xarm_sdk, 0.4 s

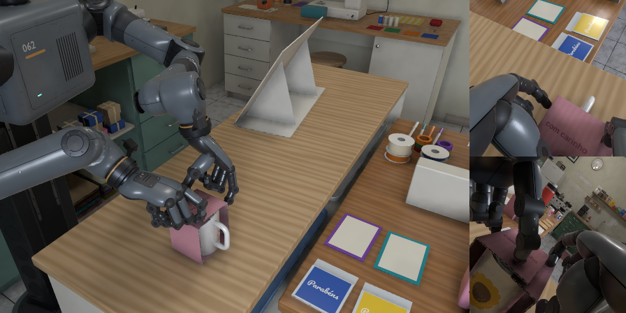R 563 -227 91, 34 -2 -94, 94 -2 34, 28, tips 17 16 108, 27 77 109, 6 44 75, -13 40 67. L 575 -145 98, -12 -53 -84, -64 -60 47, 43, tips 17 -6 120, 27 -87 121, 6 -44 75, -13 -40 67. Camera 855 -725 616, -29 79 -54, 94 35 0
right.set_servo_cartesian([562.8, -227.2, 90.9, 159.9, 0.6, 88.6])
right.set_gripper_position(249)
right.move_thumb(17.4, 15.9, 107.9)
right.move_index(26.7, 77.0, 109.0)
right.move_middle(5.6, 43.9, 75.0)
right.move_ring(-13.1, 40.3, 66.9)
left.set_servo_cartesian([575.4, -144.6, 97.6, 150.5, -15.4, -38.3])
left.set_gripper_position(385)
left.move_thumb(16.7, -5.6, 119.6)
left.move_index(27.4, -87.3, 121.4)
left.move_middle(5.6, -43.7, 74.6)
left.move_ring(-13.1, -40.4, 66.7)

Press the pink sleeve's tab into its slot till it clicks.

right.set_servo_cartesian([563.0, -227.6, 89.6, 160.0, 0.6, 88.6])
right.set_gripper_position(248)
right.move_thumb(17.3, 15.9, 107.9)
right.move_index(26.7, 77.9, 108.9)
right.move_middle(5.6, 43.9, 75.7)
right.move_ring(-13.1, 41.0, 66.8)
left.set_servo_cartesian([575.3, -145.0, 93.6, 150.6, -15.3, -38.4])
left.set_gripper_position(382)
left.move_thumb(17.0, -6.0, 119.7)
left.move_index(27.1, -87.3, 121.4)
left.move_middle(5.6, -43.7, 74.2)
left.move_ring(-13.1, -40.4, 66.8)
